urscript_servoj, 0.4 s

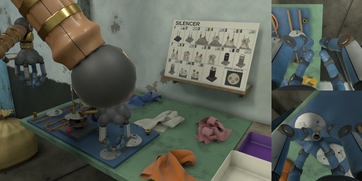R joints 71 41 -117 100 36 -80 40, 505 -226 43, 0 0 -100, 99 11 0, 30, tips 0 -25 179, 25 0 178, 0 25 178, -24 0 178. L joints 105 -13 -84 114 -14 -111 -71, 511 329 172, 0 0 -100, -71 71 0, 26, tips 0 22 179, 23 -1 178, 0 -23 179, -23 0 179. Torso joints 621. Base. Camera -64 -776 540, 74 58 -33, 61 -79 0
servoj([1.2435, 0.7189, -2.0416, 1.7384, 0.6361, -1.4029, 0.6912]) # right
rq_move(216) # right
set_thumb([0.000, -0.025, 0.179]) # right
set_index([0.025, 0.000, 0.178]) # right
set_middle([0.000, 0.025, 0.178]) # right
set_ring([-0.024, 0.000, 0.178]) # right
servoj([1.8390, -0.2232, -1.4682, 1.9814, -0.2372, -1.9412, -1.2456]) # left
rq_move(221) # left
set_thumb([0.000, 0.022, 0.179]) # left
set_index([0.023, -0.001, 0.178]) # left
set_middle([0.000, -0.023, 0.179]) # left
set_ring([-0.023, 0.000, 0.179]) # left
set_torso([0.621])
set_base([0.000, 0.000, 0.0000])

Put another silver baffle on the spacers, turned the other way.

servoj([1.2437, 0.7117, -2.0477, 1.7212, 0.6287, -1.3876, 0.6870]) # right
set_thumb([0.000, -0.024, 0.179]) # right
set_ring([-0.025, 0.000, 0.178]) # right
rq_move(222) # left
set_thumb([0.000, 0.022, 0.178]) # left
set_index([0.022, -0.001, 0.179]) # left
set_base([0.000, 0.000, -0.0002])
